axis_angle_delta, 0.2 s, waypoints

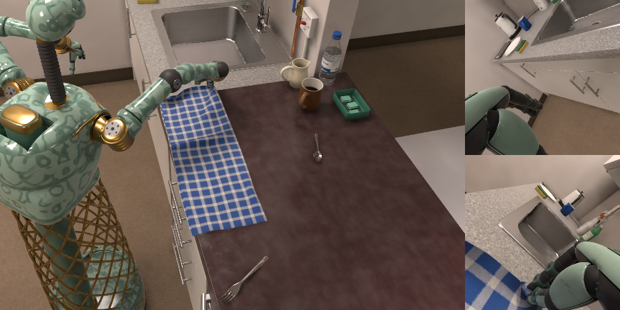R 576 -207 27, 15 12 -98, 76 62 19, 0, tips 11 33 105, 18 40 105, 3 41 106. L 330 193 105, 0 0 -100, -94 -34 0, 81, tips 13 10 103, 18 -89 104, 3 -89 105. Camera -709 -927 1173, 63 30 -72, 48 -88 5

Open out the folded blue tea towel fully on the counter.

right position: 0.4 0.1 -0.7; rotation: 0.27 -0.43 -0.86 1.3; thumb: 0.7 3.8 -2.4; index: -0.4 -2.4 -1.5; middle: 0.2 -1.5 -0.9
left position: 0.0 0.0 0.0
